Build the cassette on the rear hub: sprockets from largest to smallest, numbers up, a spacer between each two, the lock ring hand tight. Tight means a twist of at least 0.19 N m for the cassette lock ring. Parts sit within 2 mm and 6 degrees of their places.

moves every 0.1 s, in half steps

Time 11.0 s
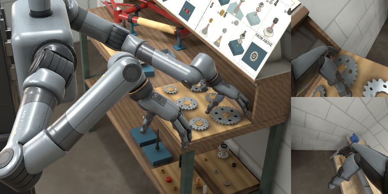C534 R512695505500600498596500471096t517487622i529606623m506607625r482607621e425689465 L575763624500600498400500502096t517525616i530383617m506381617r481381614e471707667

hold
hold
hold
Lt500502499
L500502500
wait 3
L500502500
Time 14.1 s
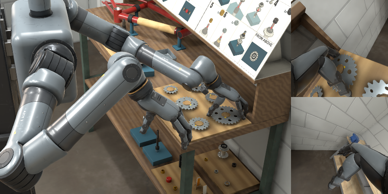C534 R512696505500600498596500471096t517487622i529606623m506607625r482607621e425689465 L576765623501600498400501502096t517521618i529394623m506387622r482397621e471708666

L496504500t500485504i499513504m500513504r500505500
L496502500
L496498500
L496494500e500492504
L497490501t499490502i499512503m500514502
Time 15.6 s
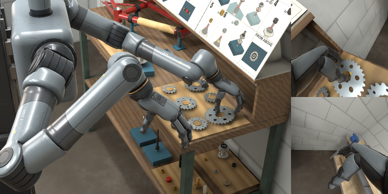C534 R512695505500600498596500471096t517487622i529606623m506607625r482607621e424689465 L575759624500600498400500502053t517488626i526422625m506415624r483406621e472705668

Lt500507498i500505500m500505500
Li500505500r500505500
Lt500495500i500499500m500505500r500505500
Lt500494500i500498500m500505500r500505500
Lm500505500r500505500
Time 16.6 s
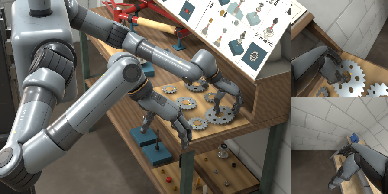C534 R512695505500600498596500471096t517487622i529606623m506607625r482607621e424689465 L575759624500600498400500502044t517487624i526424625m506429624r485421621e472705668

Lt500495500m500504500r500505500
Lt500495500m500504500r500505500
Lt500495500m500504500r500505500
Lt500495500m500504500r500505500
Lt500495500m500504500r500505500
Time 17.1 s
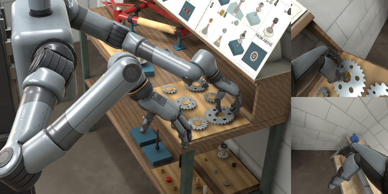C534 R512695505500600498596500471096t517487622i529606623m506607625r482607621e424689465 L575759624500600498400500502034t517480624i526424625m506435624r485429621e472705668

Lt500495500m500504500r500505500
Lt500495500m500504500r500505500
Lt500495500m500504500r500505500
Lt500495500m500504500r500505500
Lt500496500m500504500r500505500
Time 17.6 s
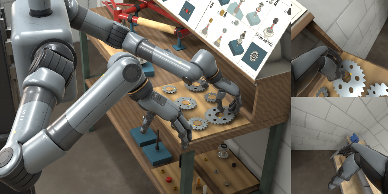C534 R512695505500600498596500471096t517487622i529606623m506607625r482607621e424689465 L575759624500600498400500502023t517472624i526424625m506441624r486437621e472705668

Lt500496500m500505500r500505500
Lt500495500m500505500r500505500
Lm500505500r500506500
Lt500495500r500506500
Lt500495500r500505500
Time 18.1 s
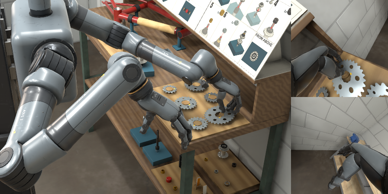C534 R512695505500600498596500471096t517487622i529606623m506607625r482607621e424689465 L575759624500600498400500502013t517466624i526424625m506448624r487446621e472705668

Lt500495500
Lt500495500
Lt500495500
Lt500496499i500503500m500501500r499494500
Lt500499500i500501500r500499500
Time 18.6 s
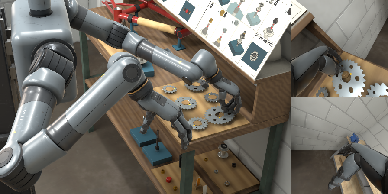C534 R512695505500600498596500471096t517487622i529606623m506607625r482607621e424689465 L575759624500600498400500502006t517459624i526424625m506449625r487447621e472705668

Lm500501500r500499500
Lt500494498i500503499m500502499r500497500
Lt500492497i500504499
hold
Lt500494498i500502500m500502499
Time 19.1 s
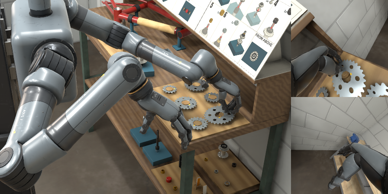C534 R512695505500600498596500471096t517487622i529606623m506607625r482607621e424689465 L575759624500600498400500502000t517455622i526429624m506449625r486442621e472705668

Lt499502501i500500501m500501500r500504500
Li500502501r501506500
Lt500512501i499510501m500492500r500496500
L498498499t500516500i500504500m500486500r499488500
L496498500501498498500t500520500i500496500m500482500r498482500
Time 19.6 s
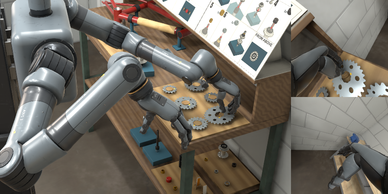C534 R512696505500600498596500471096t517487622i529606623m506607625r482607621e424689465 L575759624500600498400500502015t517468624i525435625m506439625r486437621e472705668

L495500502t500519500i501487500m500482500r498483500
L493502501500496500500t500519500i502484500m500484500r498482500
L493502501500496500500t500518500i502483500m500482500r499486500
L493502501501496498500t500518500i502482500m500481500r499484500
L492502503501496498500t500518500i502482499m500482500r498482500
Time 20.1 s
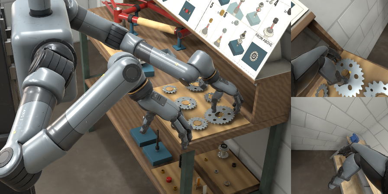C534 R512696505500600498596500471096t517487622i529606623m506607625r482607621e424689465 L574759624501600499400501499066t517494624i527411625m506413625r484414622e470707669

L490502502498494499500t500518498i501487499m500480499r498480499
L493502501t500517496i502484496m500481497r498484497
L493502501501496498500t500518493i502483493m500482494r499486495
L493502501501496498500t500515493i502485491m500486492r498485492
L493502501500496500500t500510495i501491494r499489494
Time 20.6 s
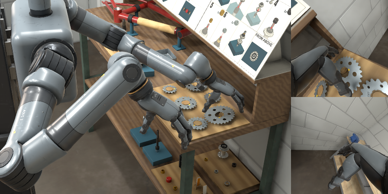C534 R512696505500600498596500471096t517487622i529606623m506607625r482607621e424689465 L571760624502600499400502494096t517524617i530384617m506382618r481384615e468708670

L495500502m500496497
L496500500500498500500
hold
L500500500
L500502500
L500504500
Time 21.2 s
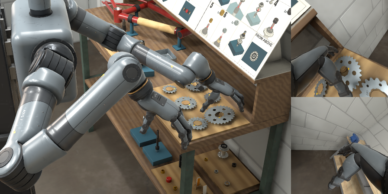C534 R512695505500600498596500471096t517487622i529606623m506607625r482607621e424689465 L571760624502600499400502493096t517526616i530381616m506380616r481380613e468709670

L500508500
L500510500
L500512500
L500514500
L498514499
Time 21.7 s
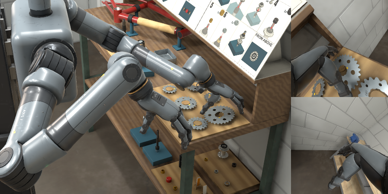C534 R512695505500600498596500471096t517487622i529606623m506607625r482607621e424689465 L571763624502600499400502493096t517526616i530381615m506380616r481380613e467710669

L498512499
L500512500
L502512501
L500508500
L500504500
